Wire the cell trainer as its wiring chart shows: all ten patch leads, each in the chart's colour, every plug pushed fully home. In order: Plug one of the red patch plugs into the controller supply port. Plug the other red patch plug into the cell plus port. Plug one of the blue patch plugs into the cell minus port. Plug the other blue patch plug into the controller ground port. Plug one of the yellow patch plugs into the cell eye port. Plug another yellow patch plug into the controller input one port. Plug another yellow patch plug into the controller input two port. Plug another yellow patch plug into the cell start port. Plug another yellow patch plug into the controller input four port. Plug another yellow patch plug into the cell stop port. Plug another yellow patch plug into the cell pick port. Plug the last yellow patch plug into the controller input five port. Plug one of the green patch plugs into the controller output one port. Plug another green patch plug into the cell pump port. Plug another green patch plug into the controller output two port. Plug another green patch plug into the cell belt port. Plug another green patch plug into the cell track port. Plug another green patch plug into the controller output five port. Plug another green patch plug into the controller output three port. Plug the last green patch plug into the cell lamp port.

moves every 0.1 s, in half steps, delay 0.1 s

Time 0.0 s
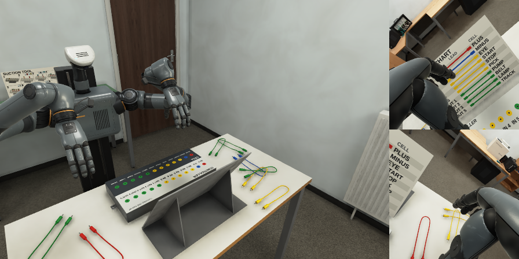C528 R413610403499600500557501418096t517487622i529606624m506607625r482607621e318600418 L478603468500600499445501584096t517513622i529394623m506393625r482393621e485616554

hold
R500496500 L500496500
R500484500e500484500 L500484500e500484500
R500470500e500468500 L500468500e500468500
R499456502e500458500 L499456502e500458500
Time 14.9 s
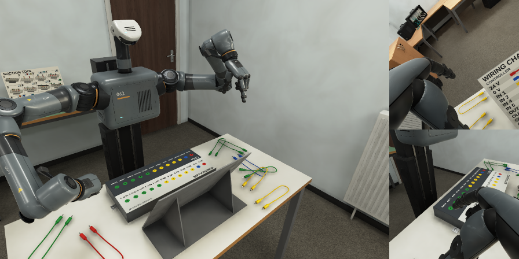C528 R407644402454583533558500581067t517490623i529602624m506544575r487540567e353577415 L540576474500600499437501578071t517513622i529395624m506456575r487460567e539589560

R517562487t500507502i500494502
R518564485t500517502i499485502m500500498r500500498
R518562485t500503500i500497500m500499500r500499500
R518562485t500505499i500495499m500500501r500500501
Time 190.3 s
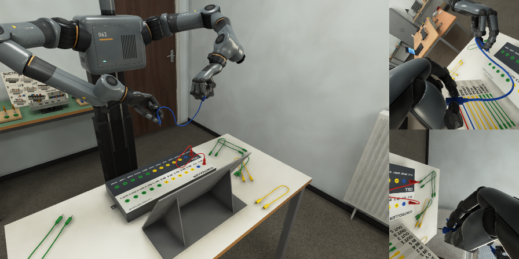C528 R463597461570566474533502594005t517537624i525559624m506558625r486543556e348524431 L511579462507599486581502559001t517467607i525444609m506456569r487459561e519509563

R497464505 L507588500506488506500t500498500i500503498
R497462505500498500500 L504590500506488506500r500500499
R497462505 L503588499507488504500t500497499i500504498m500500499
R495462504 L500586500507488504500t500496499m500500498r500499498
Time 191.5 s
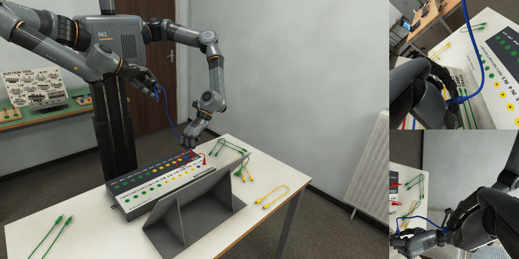C528 R462571463571566476531501595005t517537624i525559624m506558625r486543556e345501436 L497632459500600500568500573000t516467608i525445609m506456566r487458558e516536547

R502478501 L464532494
R500484500 L474522496500498500500
L488510497500498500500
R500498500
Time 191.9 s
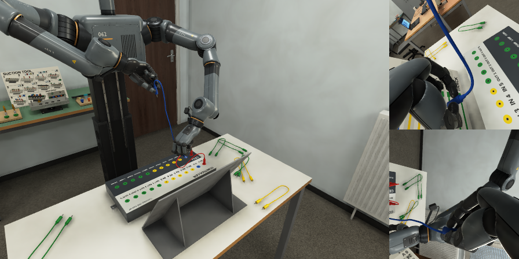C528 R462567463571566476531501595005t517537624i525559624m506558625r486543556e344497438 L490638458499600500566500575000t516467608i525445609m506456566r487458558e514541544

hold
L500500500
Lt502497499i500503498
Lt501499499i500501499
Lt500501500i500499500
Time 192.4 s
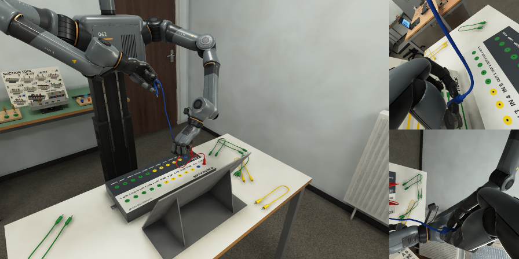C528 R462567463571566476531501595005t517537624i525559624m506558625r486543556e344497438 L490638458499600500566500575000t516467608i525445609m506456566r487458558e514541543

Lt499501500i500499500
Lt499502500i500497500
Lt500508501i501490500m500501504r500501504
Lt501512500i501486500m500500506r500502506
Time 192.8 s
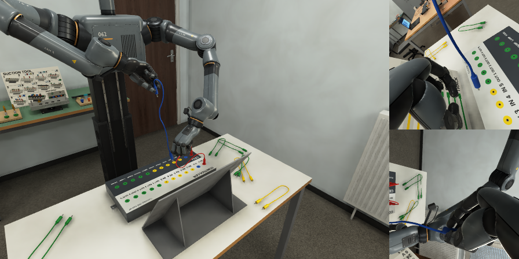C528 R462567463571566476531501595005t517537624i525559624m506558625r486543556e344497438 L490638458499600500566500575003t516469608i525443609m506456566r487458558e514541543

Rt501511497i500497500 Lt501513501i501485500m500500506r500502506
Lt501508500m500500505r500501504
Lt500503500r500500503
Lt500500499m500500502
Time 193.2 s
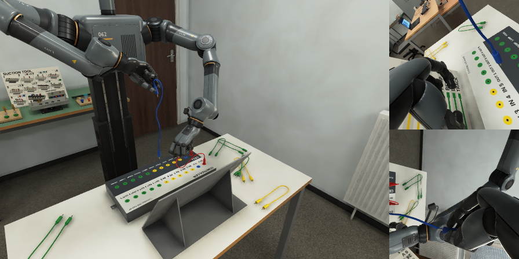C528 R462567463571566476531501595005t517538624i525560625m506558625r486543556e344497438 L490638458499600500566500575023t517482608i526427609m506456573r487460565e514541543

hold
L502498501
L512488512495504497500
L525478525488510493500
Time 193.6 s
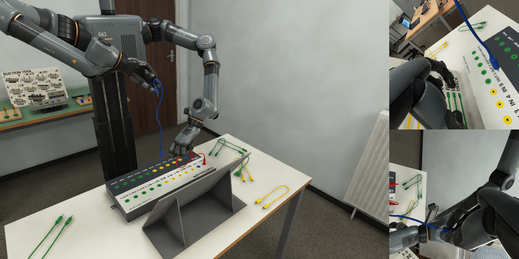C528 R462567463571566476531501595005t517538624i525560625m506558625r486543556e344497438 L490638458499600500567500575023t517481608i526426609m506456574r487460567e514541544

L533468539483514490500
L534462547480516487500
L530466547478518486500
L520474540480518487500
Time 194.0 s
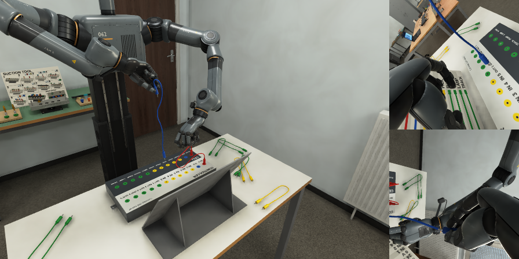C528 R462567463571566476531501595005t517538624i525560625m506558625r486543556e344497438 L498631466508599486574504567023t517481608i526426609m506456574r487460567e519537556

L505486534480518487500
L492496528479518489500
L483500527479518489500
L482502529478518486500
